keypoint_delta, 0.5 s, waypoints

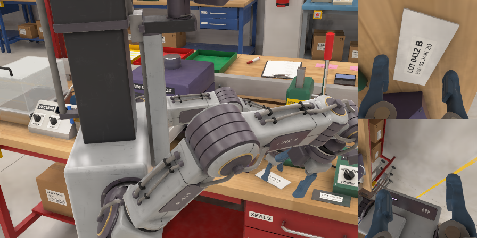R 210 479 669, -39 86 34, 25 45 -86, 72. L 296 808 1147, -13 98 15, -77 0 -64, 72. Base. Camera 838, -2 45 89, 100 5 0

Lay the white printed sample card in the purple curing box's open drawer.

R500500500 L500517501502500498501500498 B500500500
